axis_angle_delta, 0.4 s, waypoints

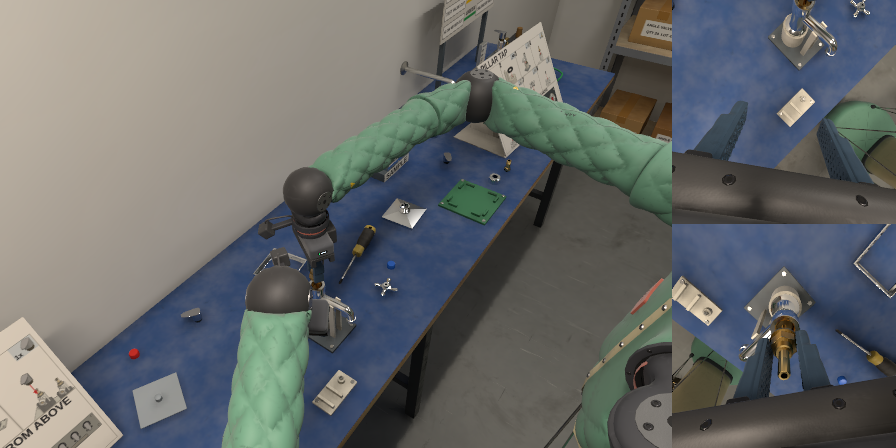R 701 134 187, 0 0 -100, 86 -51 0, 25. L 602 296 254, 23 -35 -91, -84 -54 0, 70. Base. Camera 232 652 965, 45 -57 -68, -80 -60 -3

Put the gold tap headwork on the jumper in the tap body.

right position: 0.0 -0.2 0.0; gripper: 1.8
left position: 0.0 0.0 0.0
base: 0.0 0.0 0.0
